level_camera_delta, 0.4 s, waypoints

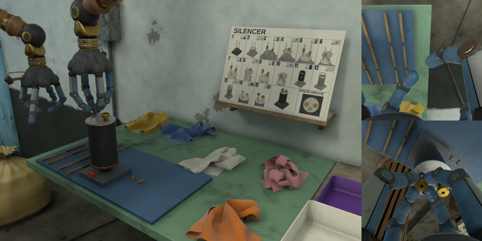R -274 290 955, 0 100 0, 61 0 -79, 21, tips 0 -20 179, 20 0 179, 0 20 179, -20 0 178. L -514 370 1132, 0 100 0, -99 0 -12, 24, tips 0 22 163, 146 0 157, 0 -22 163, -146 0 158. Base. Camera 540, 0 33 94, 100 0 0

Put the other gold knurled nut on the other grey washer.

R500506500501501500485t500507496i490499495m501490495r509501495 L500500500500500500501t500500500i499500501m500500500r501500500 B500500500
